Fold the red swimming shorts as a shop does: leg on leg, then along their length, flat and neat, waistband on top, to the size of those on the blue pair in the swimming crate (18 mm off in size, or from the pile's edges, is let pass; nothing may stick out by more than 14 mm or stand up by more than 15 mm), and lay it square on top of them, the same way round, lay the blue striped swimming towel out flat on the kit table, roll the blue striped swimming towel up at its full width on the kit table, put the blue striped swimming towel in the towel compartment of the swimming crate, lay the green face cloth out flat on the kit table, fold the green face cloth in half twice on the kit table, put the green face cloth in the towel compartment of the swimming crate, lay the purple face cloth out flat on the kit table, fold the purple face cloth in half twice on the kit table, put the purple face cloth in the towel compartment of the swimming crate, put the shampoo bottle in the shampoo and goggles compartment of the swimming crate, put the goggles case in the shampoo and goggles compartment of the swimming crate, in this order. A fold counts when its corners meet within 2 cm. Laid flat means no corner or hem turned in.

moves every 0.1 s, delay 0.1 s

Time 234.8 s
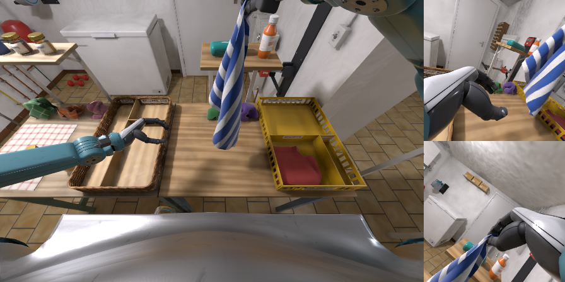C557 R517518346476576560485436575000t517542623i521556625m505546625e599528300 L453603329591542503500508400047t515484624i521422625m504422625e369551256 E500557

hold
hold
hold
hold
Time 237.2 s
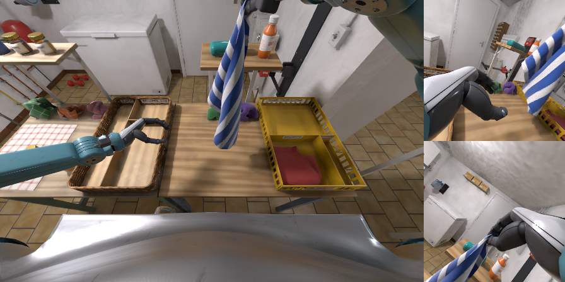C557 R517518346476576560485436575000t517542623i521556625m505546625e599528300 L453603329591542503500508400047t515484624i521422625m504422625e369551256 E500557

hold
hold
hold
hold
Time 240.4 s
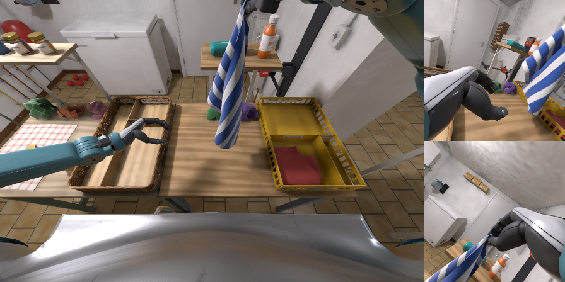C557 R517518346476576560485436575000t517542623i521556625m505546625e599528300 L453603329591542503500508400047t515484624i521422625m504422625e369551256 E500557

hold
hold
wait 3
R501500500500496500500
R501500500500492500500
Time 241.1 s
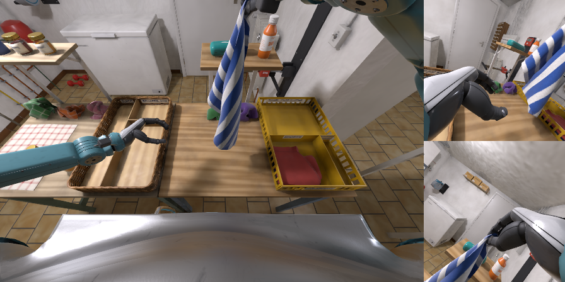C557 R517518346476576560484436575000t517542623i521556625m505546625e599528300 L453603329591542503500508400047t515484624i521422625m504422625e369551256 E500557

R502500500500490500500
R502500500500489500500
R502501501500489500500
R502501501500489500500
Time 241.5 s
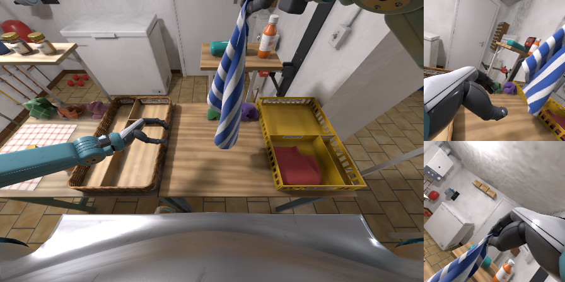C557 R517518346466576555472436571000t517542623i521556625m505546625e605532296 L453603329591542503500508400047t515484624i521422625m504422625e369551256 E500557

R502501501500488500500
R503501501501486500500
R503501501501485499500
R503502500501484499500 L501500500
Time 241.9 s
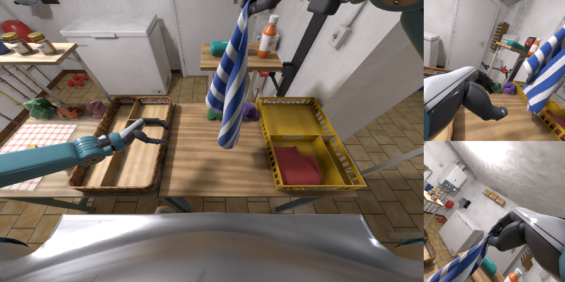C557 R517518346458576549460436565000t517542623i521556625m505546625e609534293 L453603329591542503500508400047t515484624i521422625m504422625e369551256 E500557

R503501500501484500500
R504502500501484500500
R503502500501484500500
R503501500501485500500
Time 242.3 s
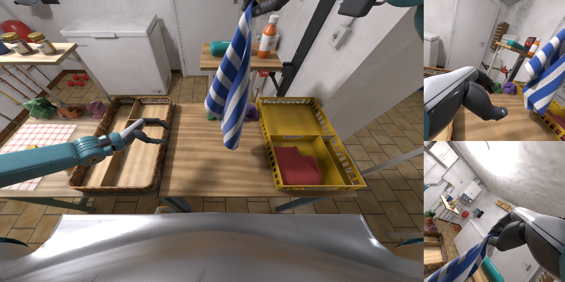C557 R518519346448576540446435553000t517542623i521556625m505547625e613535288 L454603329591542503500508400047t515484624i521422625m504422625e369551256 E500557

R503502501501485499500
R503502501501485499500
R503502500501484500500
R503503499501484500500e493507506
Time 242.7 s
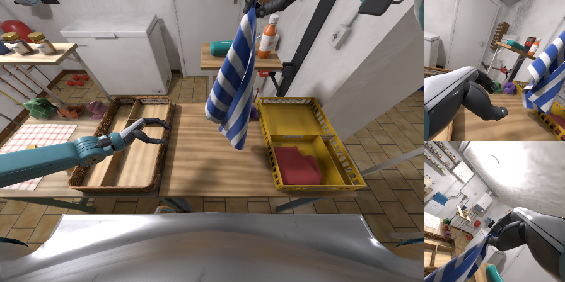C557 R519520346441576528435435539000t517542623i521556625m505547625e613537288 L454603329591542503500508400047t515484624i521422625m504422625e369551256 E500557

R503502500501484499500
R502502500501484499500
R502503500501484499500
R502503500501485499500
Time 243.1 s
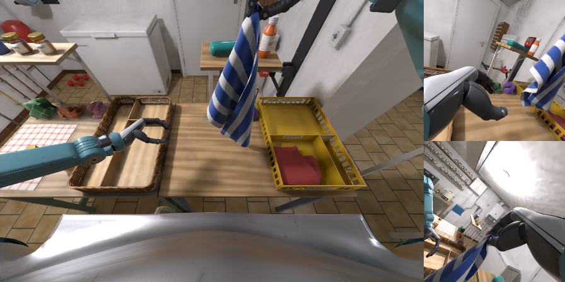C557 R520521345436576515427435522000t517542623i521556625m505547625e609541291 L454603329591542503500508400047t515484624i521422625m504422625e369551256 E500557

R502503500501485499500
R502503499501484500500
R501503500501484500500
R501504500501485499500
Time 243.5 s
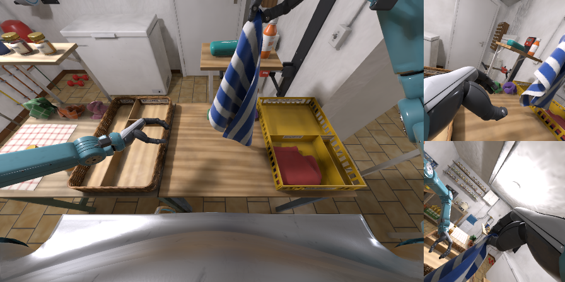C557 R521522344435576501424435504000t517542623i521556625m505547625e603542296 L454603329591542503500508400047t515484624i521422625m504422625e369551256 E500557

R501504500501485499500
R501504500501485499500
R501504501500488499500
R500506501500491499500
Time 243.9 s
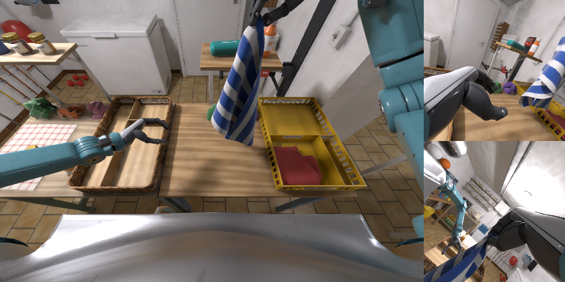C557 R522524344437576489425435486000t517543623i521556625m505547625e595541302 L454603329591542503500508400047t515484624i521422625m504422625e369551256 E500557

R500507500500493500500
R501508499500493500500
R501510500500493500500
R500510500500493500500
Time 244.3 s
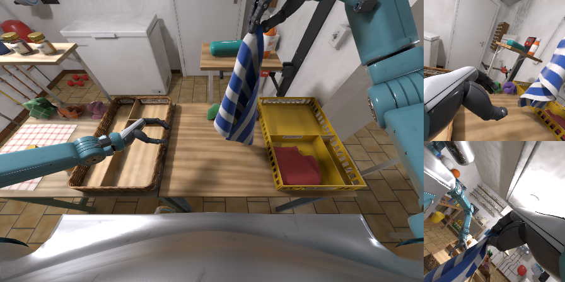C557 R522527344438576482427436478000t517543623i521556625m505547626e590541304 L454603329591542503500507400047t515484624i521422625m504422625e369551256 E500557

R500510500500493499500
R500509500500493499500
R500508500
R500508500500498500500
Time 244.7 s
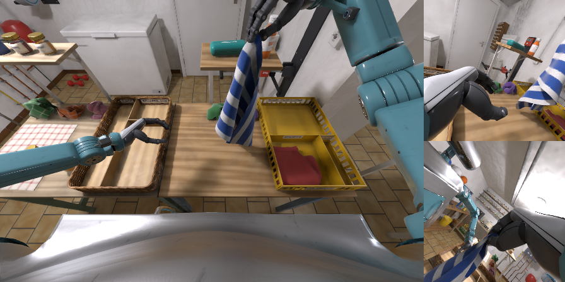C557 R522531344441577476429436471000t517543623i521556625m505547626e586541306 L454603329591542503500508400047t515484624i521422625m504422625e369551256 E500557

R500508501e502502498
R500507501
R500507500
R500507499
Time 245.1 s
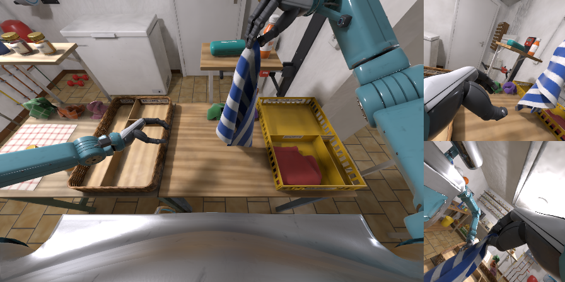C557 R522535344441577475429436471000t517543623i521556625m505547626e586542305 L454603328591542503500507400047t515484624i521422625m504422625e369551256 E500557

R500507500
R500507500
hold
hold
